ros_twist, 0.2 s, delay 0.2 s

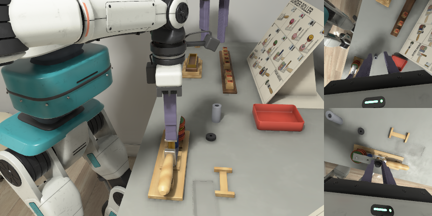R 412 -43 912, 0 0 -100, 47 -88 0, 26. L 399 240 1040, 0 0 -100, 60 80 0, 42. Base. Camera 665 -502 1272, -44 74 -50, 87 49 -4

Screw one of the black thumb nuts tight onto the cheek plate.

right_twist: {linear: {x: 0.000, y: 0.000, z: 0.000}, angular: {x: 0.00, y: 0.00, z: -0.58}}
right_gripper: {position: 0.019}
left_twist: {linear: {x: 0.000, y: 0.000, z: 0.000}, angular: {x: 0.00, y: 0.00, z: 0.00}}
left_gripper: {position: 0.042}
cmd_vel: {linear: {x: 0.000, y: 0.000}, angular: {z: 0.00}}
